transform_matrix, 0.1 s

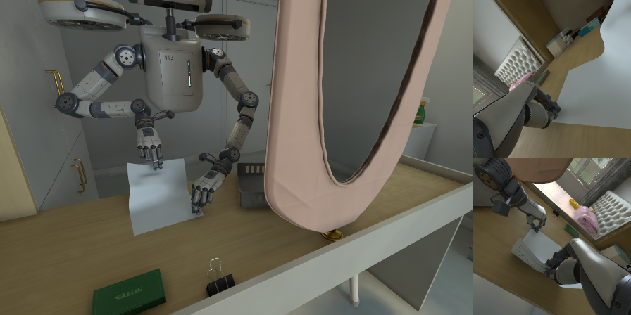R 296 -144 114, 8 1 -100, 100 3 8, 0, tips 16 38 126, 25 50 126, 6 52 127, -10 43 56, -22 42 51. L 484 -59 14, 22 -34 -91, -51 76 -41, 0, tips 15 -45 123, 24 -49 125, 6 -49 125, -10 -43 56, -22 -42 51. Camera 1089 -229 438, -83 43 -36, 45 89 2
right matrix: -0.030 0.996 0.083 0.296 1.000 0.030 0.006 -0.144 0.003 0.083 -0.997 0.114; gripper: 0.000; thumb: 0.016 0.038 0.126; index: 0.025 0.050 0.126; middle: 0.006 0.052 0.127; ring: -0.010 0.043 0.056; little: -0.022 0.042 0.051
left matrix: -0.835 -0.506 0.218 0.484 -0.551 0.762 -0.342 -0.059 0.007 -0.405 -0.914 0.014; gripper: 0.000; thumb: 0.015 -0.045 0.123; index: 0.024 -0.049 0.125; middle: 0.006 -0.049 0.125; ring: -0.010 -0.043 0.056; little: -0.022 -0.042 0.051

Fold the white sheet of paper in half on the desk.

right matrix: -0.029 0.996 0.083 0.296 1.000 0.028 0.007 -0.145 0.005 0.084 -0.996 0.113; thumb: 0.016 0.055 0.120; index: 0.022 0.042 0.123; middle: 0.006 0.044 0.123; ring: -0.011 0.042 0.056; little: -0.021 0.041 0.052
left matrix: -0.834 -0.507 0.217 0.484 -0.551 0.763 -0.337 -0.058 0.006 -0.401 -0.916 0.011; thumb: 0.016 -0.051 0.120; index: 0.022 -0.042 0.122; middle: 0.006 -0.044 0.122
